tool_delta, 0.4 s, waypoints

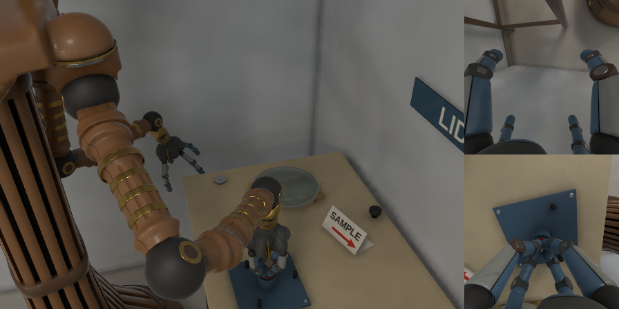R 49 1037 924, 0 100 0, -71 0 71, 3, tips 0 -10 179, 11 0 179, 0 12 179, -12 0 179. L -271 1209 1654, 33 94 8, -51 25 -82, 195, tips 0 110 179, 110 0 179, 0 -110 179, -110 0 179. Base. Camera 1911, -3 57 82, 100 5 0

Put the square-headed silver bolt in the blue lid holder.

R500500493500500500513t500490500i509500500m500508500r491500500 L500500500500500500500 B500500500
